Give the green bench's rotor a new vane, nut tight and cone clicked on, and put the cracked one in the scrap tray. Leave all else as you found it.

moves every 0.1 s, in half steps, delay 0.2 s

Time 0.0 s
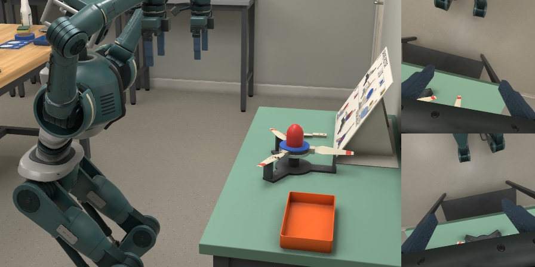C522 R465617691500600500519500598110e413588643 L498629748500600501520499598110e458588810

hold
B503499500
B511496499
B522491498
B534486497
B543482496
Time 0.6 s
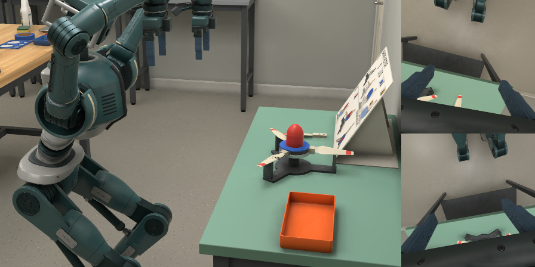C522 R467617689500600499520501598110e414588642 L500628746500600501520499598110e460588809

B551479495
B556477495
B560476495
B561476495
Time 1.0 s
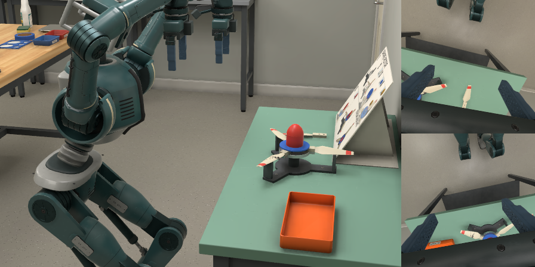C522 R482617678500600499521500598110e429588632 L515629735500600501521499598110e476588798

B559476495
B556477495
B551479495
B544482496
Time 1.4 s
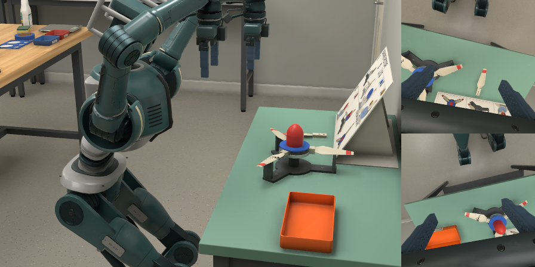C522 R504617662500600500522500598110e450588616 L538629718500600501523499597110e500588781

B535486497
B525490498
B514494499
hold
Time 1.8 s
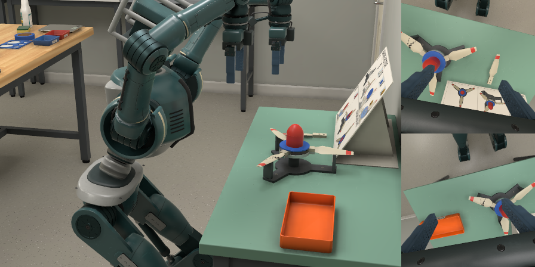C522 R522617647500600500523500597110e466588603 L557629703500600501524499597110e519588768

hold
hold
hold
hold
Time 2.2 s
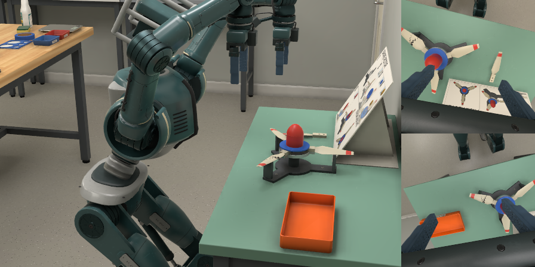C522 R523617646500600500524500597110e469588601 L558629702500600501524499597110e522588766

hold
hold
R511526482500522500460 L505518482500500500466
R523552465500548500460e505524468 L510538461
R530568453501570501460e509532459 L515554443500500500500
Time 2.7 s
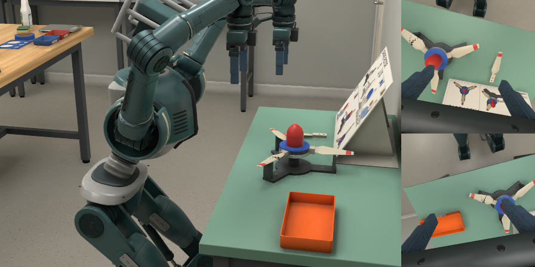C522 R523617646500600500524500597110e469588601 L558629702500600501524499597110e522588766

R530570450500584500460e507532461 L517560436
R529568452500592500460e507534463 L517562436
R529566454500592500468e508532468 L518562434
R529566454500592500500e510532469 L518562434
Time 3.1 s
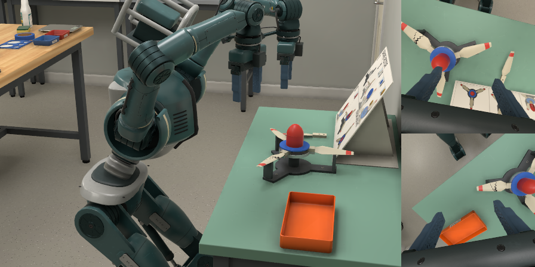C522 R529630637500600500566500576080e470594594 L561639691500600501524499597081e526590757

R527566456499592499500e511536468 L517560436
R530570453499592499500e511536471 L512550448
R530572450500588500500e511536474 L508538462
R526564457500572500500e509534475 L506520480
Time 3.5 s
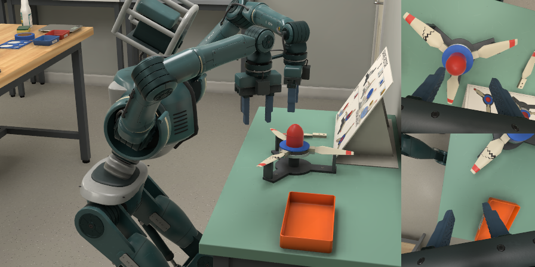C522 R535645627500600500599500517048e473601587 L565652677500600501524499597076e532595744

R520550465500550500500
R512526481500526500500
hold
R500500500
